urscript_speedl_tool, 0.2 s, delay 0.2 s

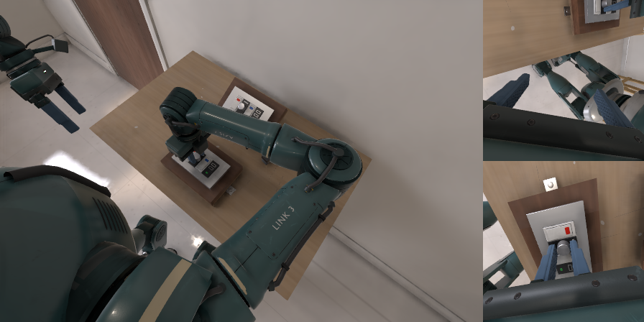R -114 569 294, 0 100 0, 62 0 78, 23. L -394 458 338, 38 87 -32, 39 -47 -80, 110. Base. Camera 647, 2 90 44, 100 -2 0

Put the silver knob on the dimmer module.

speedl(in_tool([0.000, 0.000, 0.000, 0.00, 0.00, 0.00]), a=5) # right
rq_move(128) # right
speedl(in_tool([0.000, 0.000, 0.000, 0.00, 0.00, 0.00]), a=5) # left
rq_move(0) # left
set_base([0.000, 0.000, 0.00])
